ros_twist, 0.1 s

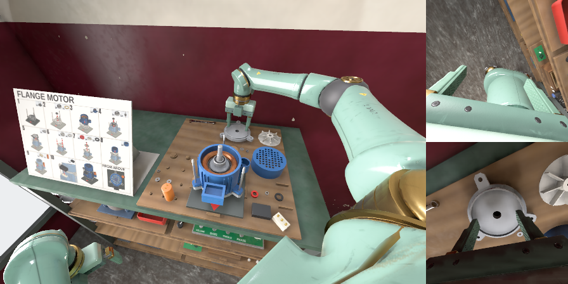R 552 -443 916, 0 0 -100, -82 -57 0, 70. L 402 191 749, 0 0 -100, 0 -100 0, 110. Base. Head -34 43. Camera 159 -47 1322, 61 -41 -68, -56 -83 0

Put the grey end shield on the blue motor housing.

right_twist: {linear: {x: 0.001, y: -0.004, z: -0.047}, angular: {x: 0.00, y: 0.00, z: 0.00}}
right_gripper: {position: 0.070}
left_twist: {linear: {x: 0.000, y: 0.000, z: 0.000}, angular: {x: 0.00, y: 0.00, z: 0.00}}
left_gripper: {position: 0.110}
cmd_vel: {linear: {x: 0.000, y: 0.000}, angular: {z: 0.00}}
head: {pan: 0.00, tilt: 0.00}
